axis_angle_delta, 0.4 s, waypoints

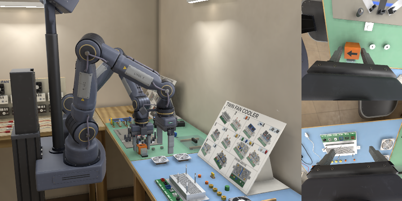R 360 -370 160, 0 0 -100, 0 100 0, 110. L 366 -22 29, -1 0 -100, 100 0 -1, 60. Base. Camera -68 -1518 605, 30 93 -21, 95 -31 0

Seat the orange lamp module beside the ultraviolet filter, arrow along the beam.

right position: 0.0 0.0 0.0
left position: 0.0 0.0 0.1; gripper: 3.4
base: 0.0 0.0 0.0
